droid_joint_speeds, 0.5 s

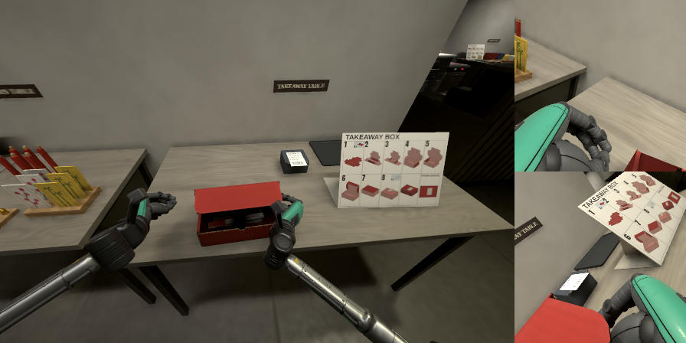R joints 12 22 -44 108 -51 -72 157, 530 -121 915, 91 27 -31, 28 -96 -1, 0, tips 14 34 124, 23 46 124, 6 46 123, -10 43 56, -22 42 51. L joints 8 60 -31 127 -6 -53 131, 504 211 946, 61 -52 -60, -68 -73 -6, 0, tips 17 -47 119, 23 -58 123, 6 -55 122, -10 -40 61, -21 -39 55. Torso joints 299. Base. Head -5 35. Camera 118 -7 1366, 77 -7 -63, -9 -100 1

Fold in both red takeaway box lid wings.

[0.00, 0.00, 0.00, 0.00, 0.00, 0.00, 0.00, 1.00, 0.000, 0.000, 0.000, 0.000, 0.000, 0.000, 0.000, 0.000, 0.000, 0.000, 0.000, 0.000, 0.000, 0.000, 0.000, 0.64, 0.19, -0.26, -0.31, 1.06, 0.33, -1.04, 0.92, 0.001, -0.006, 0.000, -0.002, 0.004, 0.001, -0.001, 0.005, 0.000, 0.000, -0.001, 0.001, 0.001, 0.000, -0.002, 0.000, 0.000, 0.000, 0.000, 0.00, 0.00]
